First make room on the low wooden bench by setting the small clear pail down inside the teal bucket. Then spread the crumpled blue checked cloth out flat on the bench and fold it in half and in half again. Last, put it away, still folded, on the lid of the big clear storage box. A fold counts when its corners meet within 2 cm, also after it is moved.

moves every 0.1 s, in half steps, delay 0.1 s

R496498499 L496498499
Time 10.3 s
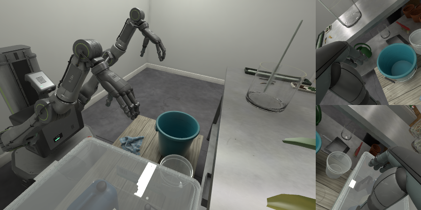C534 R471598387500600500593500463114t518487647i525624648m505625649r485625645l467623622e394610393 L495578505500600500407500537114t518513647i525376648m505376649r485375645l467377622e422590522

R496496499 L496496499
R496490499e500492500 L496490499e504494499
R496480499e502484498 L496480499e504484499
R496468497e505474497 L496468497e507472497
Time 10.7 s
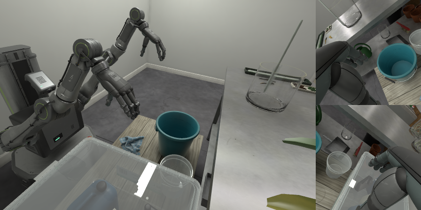C534 R471597387500600500593500463114t518487647i525624648m505625649r485625645l467623622e394609394 L495578505500600500407500537114t518513647i525376648m505376649r485375645l467377622e422590523

R498458498e502462498 L496456497e504460499
R498448498e500448502 L496446499e502450498
R498438500e491432507 L498436500e498442500
R496428499e477412517 L498428500e496438499
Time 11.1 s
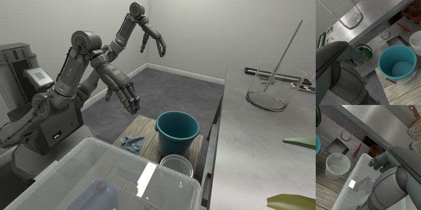C534 R471589387500600500593500463114t518487647i525624648m505625649r485625645l467623622e394600394 L495569505500600500407500537114t518513647i525376648m505376649r485375645l467377622e422581523

R496428499e482416515 L498428500e496438499
R496430499e486424510 L496430499e500440498
R498438500e500440500 L498434498e502442498
R498438498e498438502 L500434498e502442498
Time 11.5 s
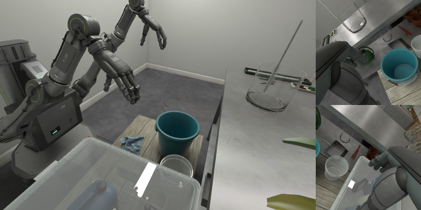C534 R471578387500600500593500463114t518487647i525624648m505625649r485625645l467623622e391587396 L495558505501600500407501537114t518513647i525376648m505376649r485375645l467377622e421571523

R496438499e500440502 L500434498e502442498
R496438499e500440502 L498434498e502442498
R496438499e500442500 L498434500e504444499
R496440497e502442500 L498436498e504444499
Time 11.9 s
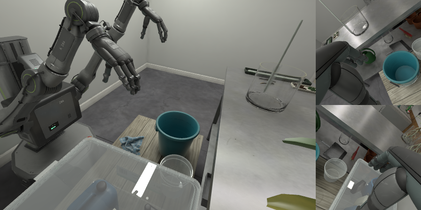C534 R471569387500600500593500463114t518487647i525624648m505625649r485625645l467623622e391579396 L495549505501600500407501537114t518513647i525376648m505376649r485375645l467377622e421563523

R496440499e500442500 L498436498e504444499
R496440499e502442500 L498436500e502442498
R496438499e502444498 L498436500e502442498
R496440499e505446497 L498436500e504444499
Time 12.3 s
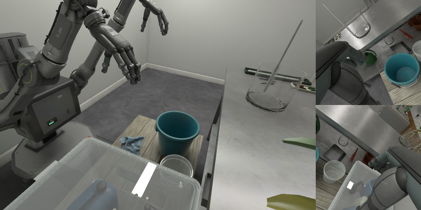C534 R471559387500600500593500463114t518487647i525624648m505625649r485625645l467623622e391569396 L495540505501600500407501537114t518513647i525376648m505376649r485375645l467377622e421553523

R496438499e498438502 L498434498e502444498
R496440497e502442498 L498436498e504444499
R496440499e500442500 L498436498e502442498
R496438499e498438502 L498434500e502442498
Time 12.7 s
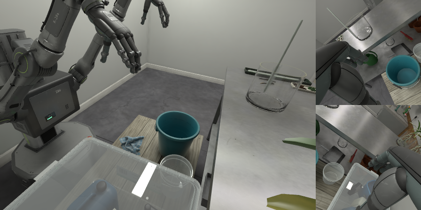C534 R471548387500600500593500463114t518487647i525624648m505625649r485625645l467623622e391557396 L495528505501600500407501537114t518513647i525376648m505376649r485375645l467377622e421541523

R496440499e502442498 L498436500e504444499
R494438499e500440500 L496434499e504444499
R494438499e500440500 L496434499e504444499
R496442497e505448497 L498438498e505444497
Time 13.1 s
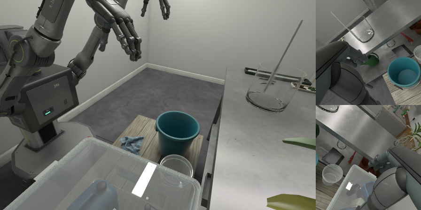C534 R471538388500600500593500463114t518487647i525624648m505625649r485625645l467623622e392547396 L495518505501600500407501537114t518513647i525376648m505376649r485375645l467377622e421531523

R496448497e518464487 L498446498e507446497
R496458497e525478481 L498456498e511456496
R496470499e518484489 L498468498e510470498
R496482499e507488495 L496480497
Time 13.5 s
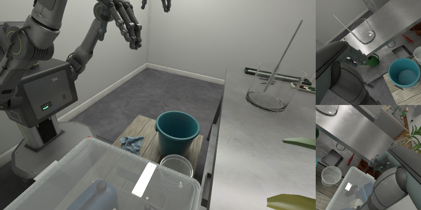C534 R471530387500600500593500463114t518487647i525624648m505625649r485625645l467623622e395542393 L496511505500600500407500537114t518513647i525376648m505376649r485375645l467377622e422522523

Re500490502 L494490499
hold
hold
hold
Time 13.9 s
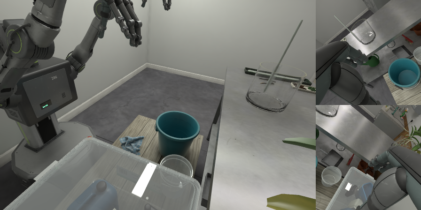C534 R471529388500600500593500463114t518487647i525624648m505625649r485625645l467623622e395541393 L495509505500600500407500537114t518513647i525376648m505376649r485375645l467377622e422521523

L513512482503500496500t500498501i500502501m500502500r500502500l500501501e531526482
L532524464507498493500t500495501i500505501m500506500r500505500l500504502e553546468
L555544442511498492500t500492501i500508501m500509500r500509500l500506503e572562452
L569558427515496492500t500490500i500510500m500510500r500510500l500507504
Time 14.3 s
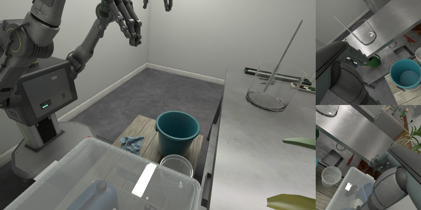C534 R471529388500600500593500463114t518487647i525624648m505625649r485625645l467623622e394541394 L500512501503600503407501537108t518508648i525382650m505381649r485380645l467381624e428527519

L575568420515498492500t500489500i500510500m500511500r500511500
L573574416515498492500t500489500i500510500m500511500r500511500l500505502
L571578416515500492500t500489500i500510500m500511500r500511500l500506502
L571584416515502492500t500489500i500510500m500511500r500511500l500506502
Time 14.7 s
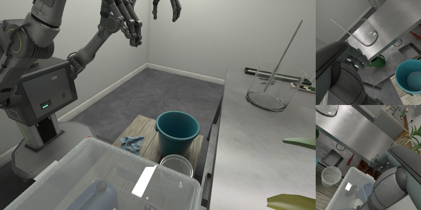C534 R471529387500600500593500463114t518487647i525624648m505625649r485625645l467623622e394541394 L511523490506599511407502536085t518496648i525393650m505393649r485392645l467389628e436534511

L569588415513504492500t500489500i500510500m500511500r500511500l500507501
L565592417513504492500t500490500i500510500m500511500r500511500l499507500
L561598418511504492500t500490500i500511500m500511500r500511500l499507499
L557602417511504492500t500492500i500505500m500505500r500505500
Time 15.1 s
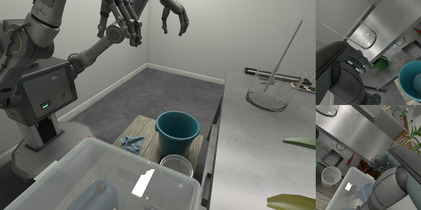C534 R471529387500600500593500463114t518487647i525624648m505625649r485625645l467623622e394541394 L525539475511597520407503538056t518481648i525408650m505408649r485408645l468403631e445549500

L553606417509506493500t500498500i500505500m500504500r500504500l499505499
L549608418509508493500t500498500
L542612419509508493500t500498499i500505499l500504500
L538614421509508493500t499500500i500501500l500501500
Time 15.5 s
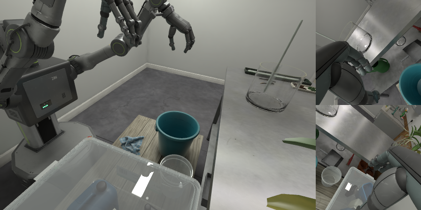C534 R471529387500600500593500463114t518487647i525624648m505625649r485625645l467623622e394541394 L534557461516596525409504541047t518477648i525413649m505412649r485412645l467408630e452564492

L534620422507508495500t500499500l500502500
L528622421505510497500l500501500
L522624422505510497500
L517624426505510497500
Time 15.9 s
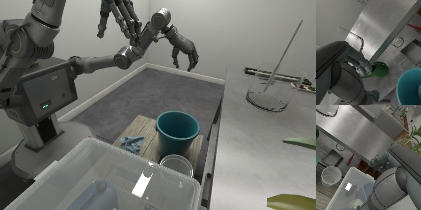C534 R471529387500600500593500463114t518487647i525624648m505625649r485625645l467623622e394541394 L539577448519594527411505546046t518476648i525413650m505412649r485412645l467409630e456581485

L513626427503510496500
L507628428501512496500
L500628429500512498500
L496628433500512498500
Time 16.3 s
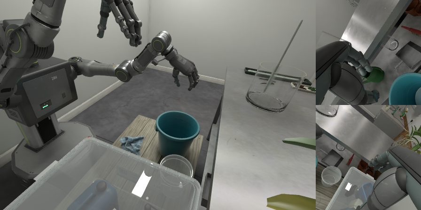C534 R471529387500600500593500463114t518487647i525624648m505625649r485625645l467623622e394541394 L542595438522594527414506551046t518476648i525413650m505412649r485412645l467409630e458595481

L490628434498512498500
L485628435498512500500
L481628439496510499500
L477626440496510499500
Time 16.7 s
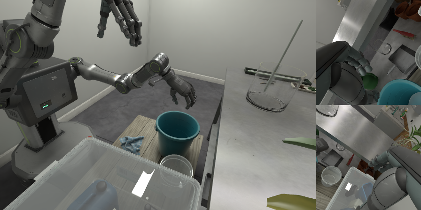C534 R471529387500600500593500463114t518487647i525624648m505625649r485625645l467623622e394541394 L540616427525593526418507556046t518476648i525413650m505412649r485412645l467409630e457613477

L468624443494510501500
L464622444494510501500
L459620447492510501500
L455618449491510503500
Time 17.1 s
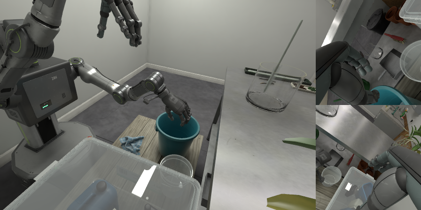C534 R471529387500600500593500463114t518487647i525624648m505625649r485625645l467623622e394541394 L535640416526594520421509561046t518476648i525413650m505412649r485412645l467409630e452636473

L451614452490510502500
L448610456490510502500
L444606457488508502500
L441602461487508504500
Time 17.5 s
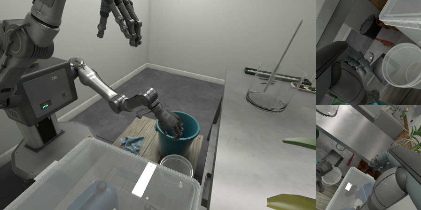C534 R471529387500600500593500463114t518487647i525624648m505625649r485625645l467623622e394541394 L527658408526596514425511565046t518476648i525413650m505412649r485412645l467409630e445653471

L444588465487506504500
L453572475490504502500
L468544483
hold
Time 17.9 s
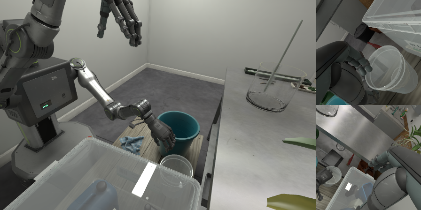C534 R471529387500600500593500463114t518487647i525624648m505625649r485625645l467623622e394541394 L520671403525597507426514566046t518476648i525413650m505412649r485412645l467409630e439663470

L492506497
hold
hold
hold
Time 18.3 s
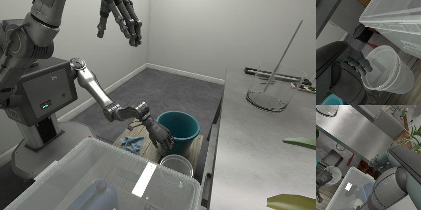C534 R471529387500600500593500463114t518487647i525624648m505625649r485625645l467623622e394541394 L518673402525597507426514566046t518476648i525413650m505412649r485412645l467409630e437666470

hold
hold
L498494502
hold
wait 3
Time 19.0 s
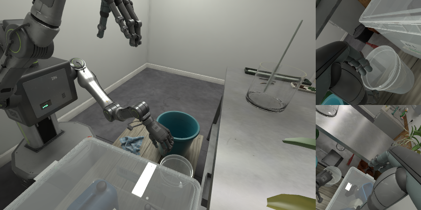C534 R471529387500600500593500463114t518487647i525624648m505625649r485625645l467623622e394541394 L518672402525597507426514566046t518476648i525413650m505412649r485412645l467409630e437666470

L509524493
L518552485500500502500
L525582480
L525594480
L516594486498502500500
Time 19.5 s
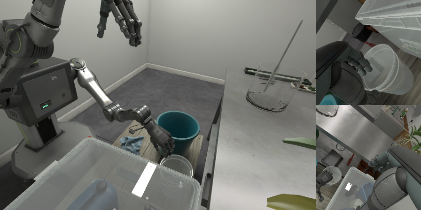C534 R471529387500600500593500463114t518487647i525624648m505625649r485625645l467623622e394541394 L521679400524597507426513566046t518476648i525413650m505412649r485412645l467409630e436666470

L507586493
L500568498
R496500501 L498548500
L498526500
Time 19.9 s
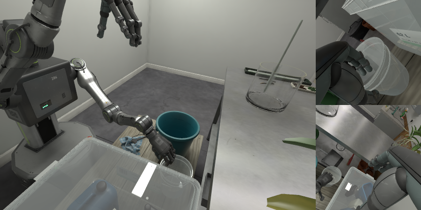C534 R471529387500600500593500463114t518487647i525624648m505625649r485625645l467623622e394541394 L523694399523597506426513566046t518476648i525413650m505412649r485412645l467409630e434669470

hold
hold
hold
hold
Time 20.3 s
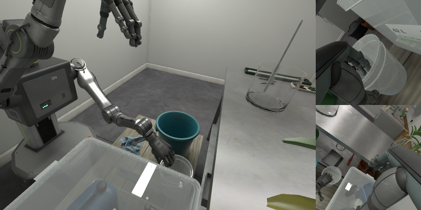C534 R471529387500600500593500463114t518487647i525624648m505625649r485625645l467623622e395541393 L523697398524597506427514567046t518476648i525413650m505412649r485412645l467409630e433671471

Lt500498500i500503500m500502500r500502500l500502500
Lt500495500i500506500m500505500r500505500l500505500
Li500506500r500505500
Lt500496500i500507500m500505500r500505500l500505500
Lt500496500i500507500m500505500r500505500l500505500
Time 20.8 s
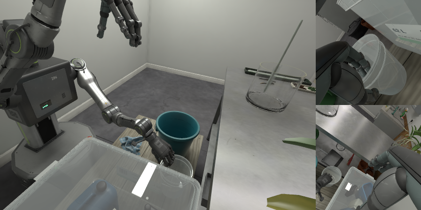C534 R471529387500600500593500463114t518487647i525624648m505625649r485625645l467623622e395541393 L523697398524597506427514567037t518472648i525418650m505417649r485416645l467414630e433671471

Lt500496500i500507500m500505500r500505500l500505500
Lt500496500i500507500m500505500r500505500l500505500
Lt500496500i500507500m500505500r500505500l500505500
Lt500496500i500507500m500505500r500505500l500505500
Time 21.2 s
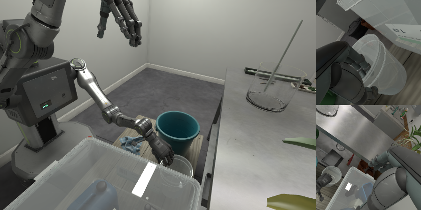C534 R471529387500600500593500463114t518487647i525624648m505625649r485625645l467623622e395541393 L523697398524597506427514566025t518468648i525427650m505423649r485423645l467420630e433671471

Lt500495500i500507499m500505500r500505500l500505500
Lt500495500i500507499m500505500r500505500l500505500
Lt500495500i500507500m500505500r500505500l500505500
Lt499495500i500505500m500505500r500505500l500505500
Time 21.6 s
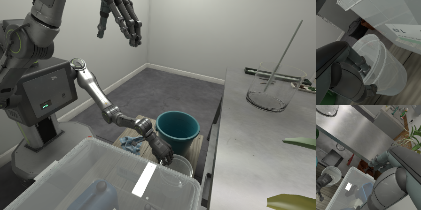C534 R471529387500600500593500463114t518487647i525624648m505625649r485625645l467623622e395541393 L523697398524597506427514566011t518462648i525436650m505430649r485430645l467427630e433671471

Lt499495500m500505500r500505500l500505500
Lt500495500m500505500r500505500l500505500
Lt500499500m500505500r500505500l500505500
Lt500495499i500504499m500501500r500506500l500506500
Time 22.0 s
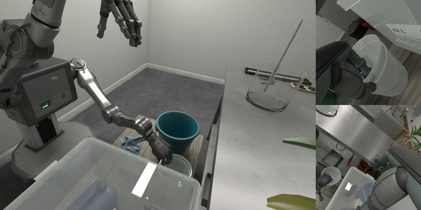C534 R471529387500600500593500463114t518487647i525624648m505625649r485625645l467623622e395541393 L523697398524597506427514566003t518458648i525438650m505435649r485435645l467432630e433671471

Lt501486495i499509497m500502498r500507500l500507500
Lt503476491i499514494m500504497l500503499
Lt503473489i498516493m500505497r501504498l501502499
Li498517493m500504498r501505498l501502499
